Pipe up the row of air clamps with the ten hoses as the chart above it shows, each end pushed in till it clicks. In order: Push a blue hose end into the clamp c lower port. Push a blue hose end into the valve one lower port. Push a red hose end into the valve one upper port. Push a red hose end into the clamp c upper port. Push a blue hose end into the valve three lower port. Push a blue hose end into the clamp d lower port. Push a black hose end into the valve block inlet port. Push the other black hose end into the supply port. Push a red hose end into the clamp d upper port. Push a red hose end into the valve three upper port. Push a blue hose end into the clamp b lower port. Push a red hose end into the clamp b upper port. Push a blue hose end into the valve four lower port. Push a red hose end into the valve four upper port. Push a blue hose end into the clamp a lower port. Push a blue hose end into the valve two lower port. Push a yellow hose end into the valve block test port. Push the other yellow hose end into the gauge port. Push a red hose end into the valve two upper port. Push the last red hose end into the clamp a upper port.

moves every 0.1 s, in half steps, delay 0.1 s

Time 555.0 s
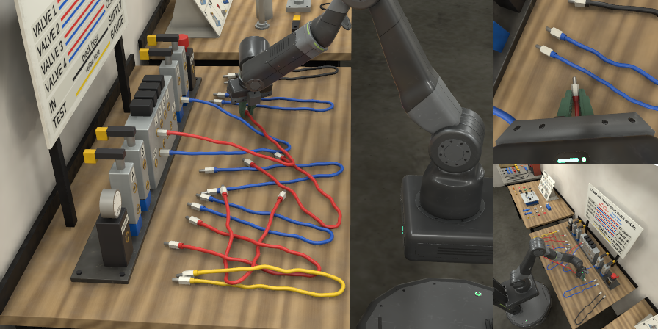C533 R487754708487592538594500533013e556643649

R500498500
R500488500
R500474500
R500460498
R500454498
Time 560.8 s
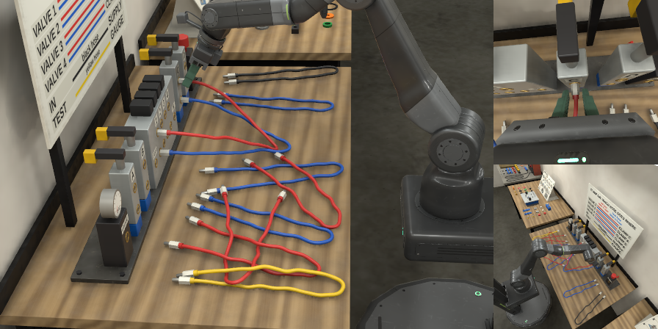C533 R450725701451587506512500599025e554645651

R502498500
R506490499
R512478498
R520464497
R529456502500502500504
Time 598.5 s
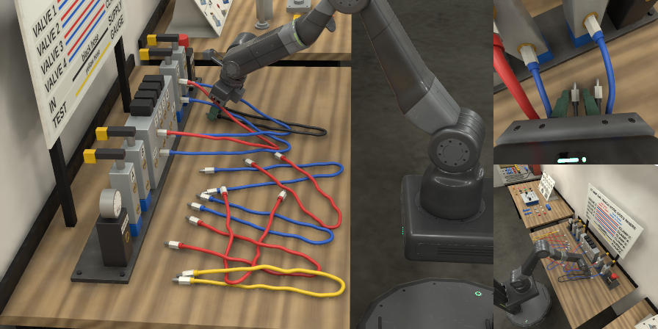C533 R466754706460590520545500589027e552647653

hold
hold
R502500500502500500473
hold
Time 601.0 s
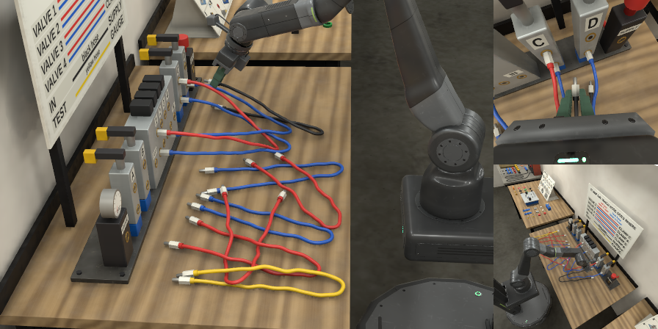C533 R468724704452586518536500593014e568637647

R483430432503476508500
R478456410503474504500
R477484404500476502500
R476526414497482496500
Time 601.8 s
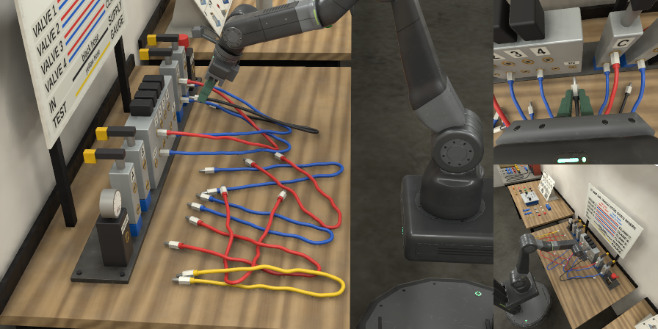C533 R460731677454589506513500599013e563638640

R474554500499500492500
R472530502
R478512501500500500500
R488500500
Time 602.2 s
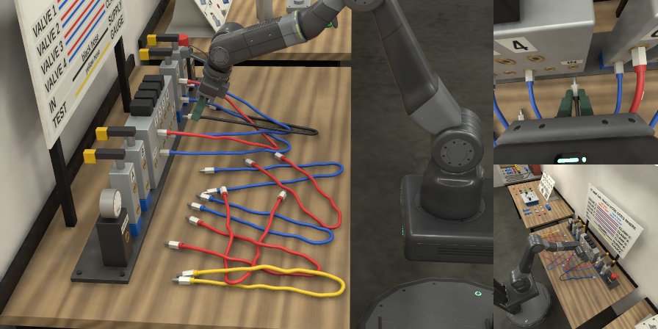C533 R455739678457590506513500599013e556642642

hold
R502496500
hold
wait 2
R498498500500500498500
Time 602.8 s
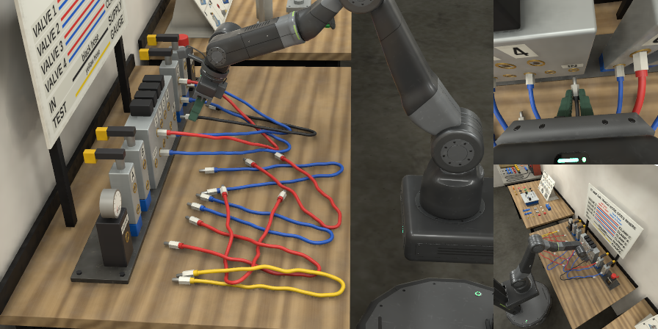C533 R454738678457590505513500599013e555643642

R494496501499500496500
R492496501499500496500
R492494501
R492494501500500498500
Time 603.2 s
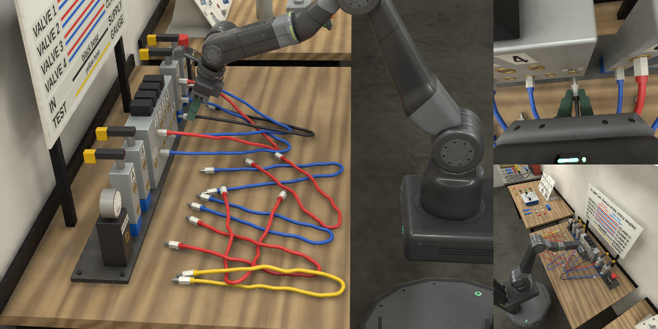C533 R452738678459591505513500599013e553644642

R492498501
R490500501
R490502501
R494502501
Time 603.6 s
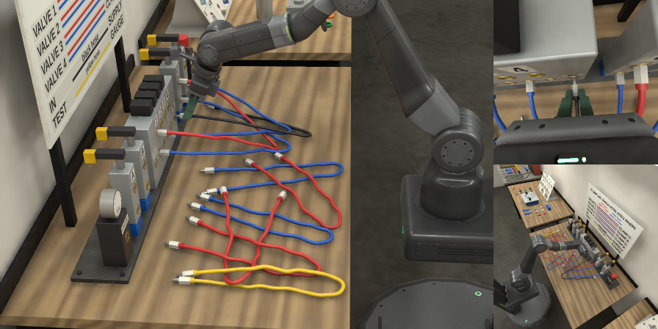C533 R449738678460592505512500599013e551645642

R494500501
hold
hold
hold
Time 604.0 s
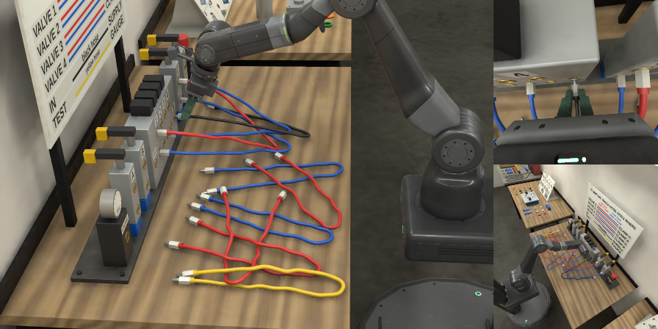C533 R449738678460592505512500599013e550646643

R494500501
R486498502
R480498503
R478498503500500502500
R476500503
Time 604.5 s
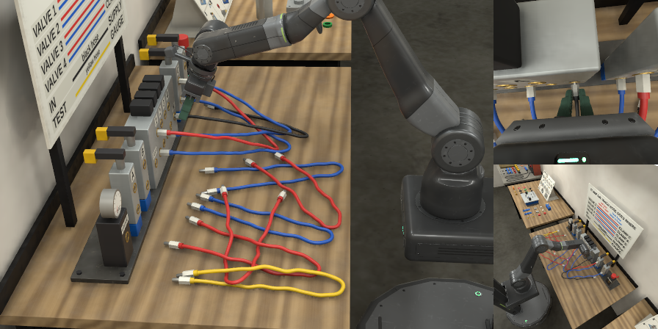C533 R447738678461592505512500599013e548647643

R480500503
R480500503
hold
hold
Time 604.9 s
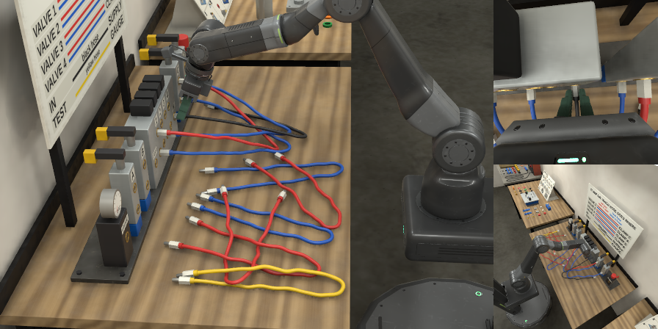C533 R446738678462592504512500599013e547648643

hold
R492498501
R500498500
R502496500
R502496500501500504514
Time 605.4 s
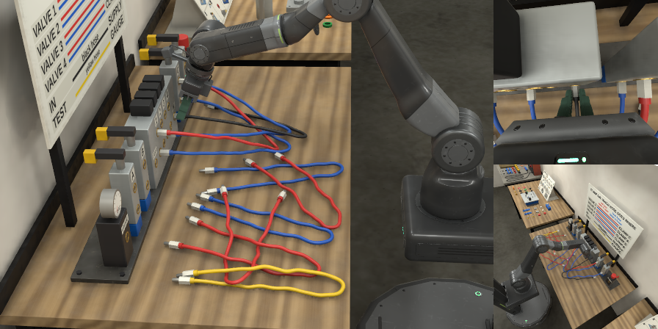C533 R446738678461592505512500599013e548647643

R500496500500500502512
hold
hold
R504496497
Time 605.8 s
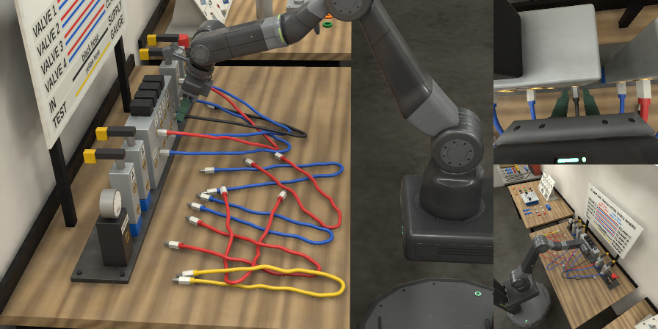C533 R446738679460592505512500599025e548647643

R510488497
R516476498
R522460501
R527446506500502500500
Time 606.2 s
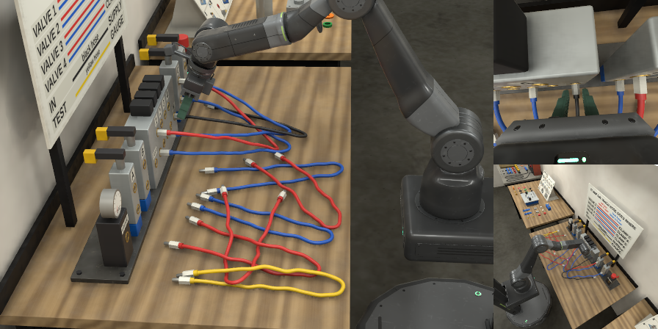C533 R448735678460591505512500599025e552645642

R532434526500506502500
R535430550501512504500
R536440574501516504500
R534456590501520504500
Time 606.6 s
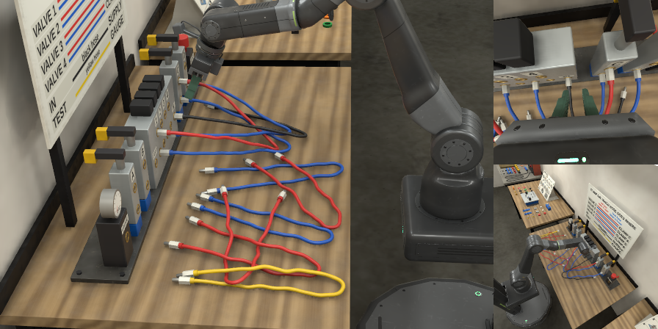C533 R454721686458591508518500598025e560640644

R533476598503522504500
R531492599503522506500
R533512594503522506500
R532530590503522506500
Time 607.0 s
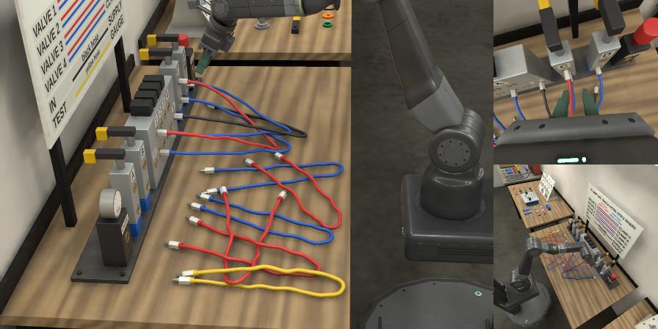C533 R460717704457589514532500595025e562640649

R529548581503518504500
R525558569503514504500
R521560550502512502500
R519550534502510502500
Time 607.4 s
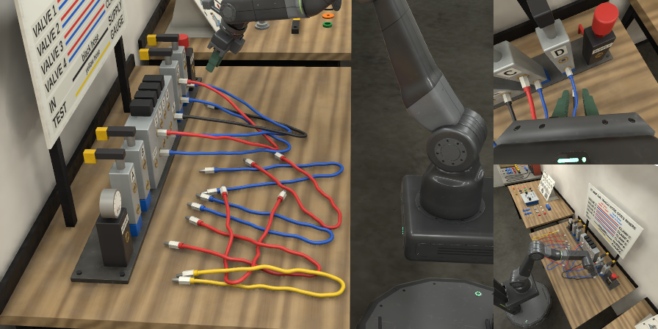C533 R466728724457588521545500589025e559643657

R513536520
R508522513500502502500
R505512505
hold
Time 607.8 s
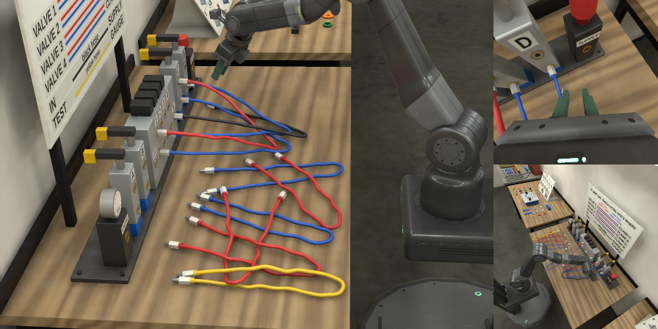C533 R468735728457587523548501588025e558645660

hold
R502498498
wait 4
R501498496
hold
hold
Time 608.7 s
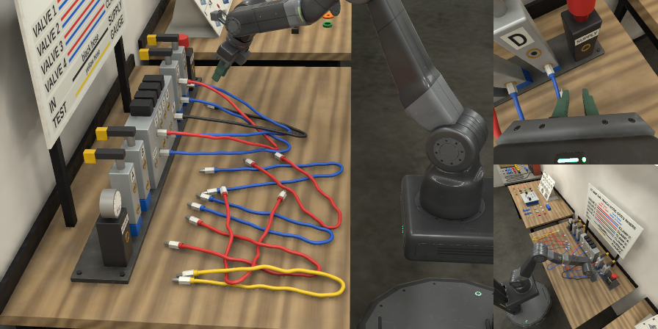C533 R469736728457587523548501588025e558645660

hold
R504508497502504500504
R505522495
R507540493500506500500
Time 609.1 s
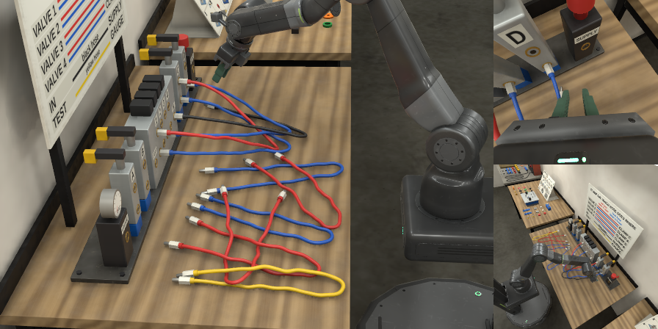C533 R469738728457587525550500587025e557645660

R507548491500510500500
R500544482500508500500
R490532473500506500497
R483520466
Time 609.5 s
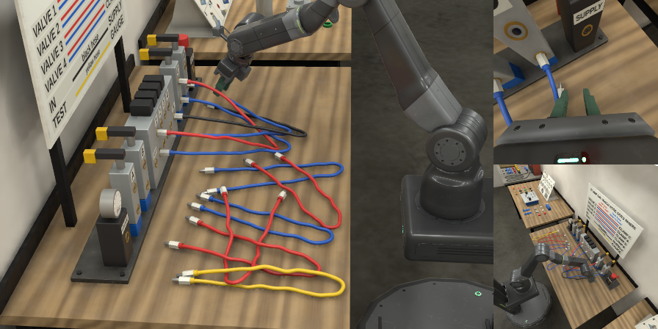C533 R469747725459587527554500584029e555647660

R479510464
R484514470
R489522477
R496526484
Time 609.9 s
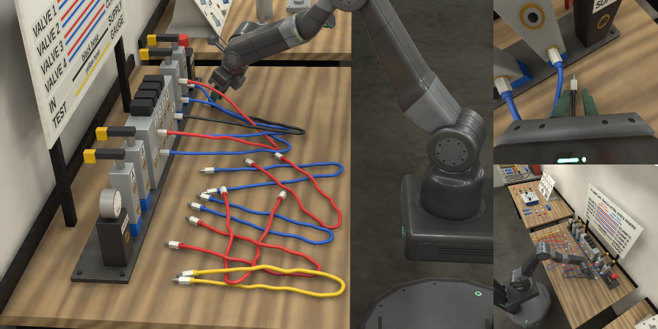C533 R465750720459587527556500583024e551648657

R501524490
R501516494
R501508496
hold
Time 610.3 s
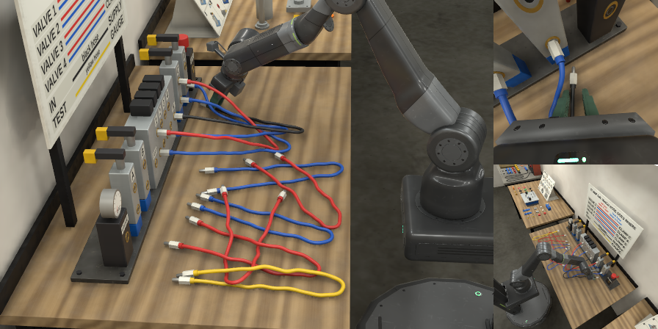C533 R465753719459587527555500583024e550649658

hold
R490504503
R483504508502498500500
R479502511
R481498511
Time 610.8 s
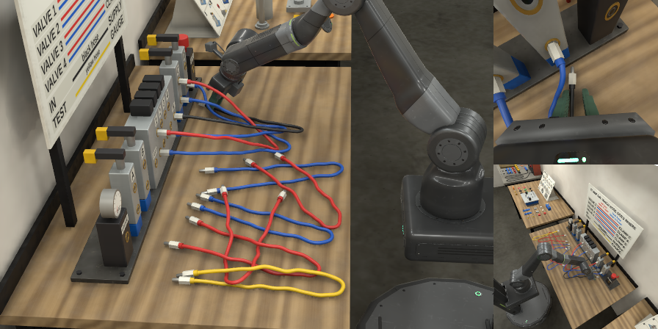C533 R463754720459587527555500584025e548651658

R485498508
R489498508
hold
hold
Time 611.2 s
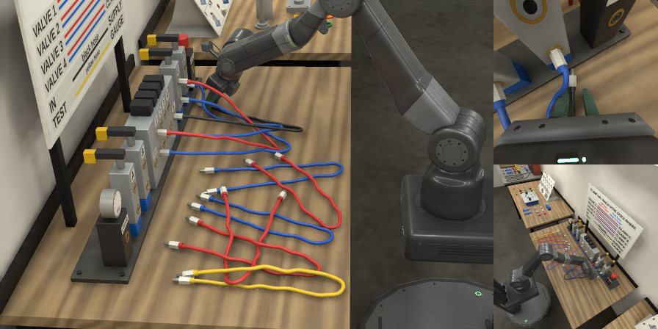C533 R461754721459587527554500584025e547652659

hold
R487496508
R479496511
R477496511
